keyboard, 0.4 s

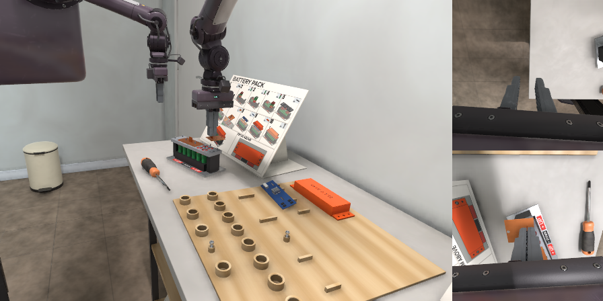R -30 249 853, 0 100 0, -89 0 -47, 0. L -249 218 1173, 0 100 0, 35 0 -94, 23. Base. Camera 389, 2 34 94, 100 -5 0

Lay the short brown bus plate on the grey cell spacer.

R> a25 f17 w32 q16 x1
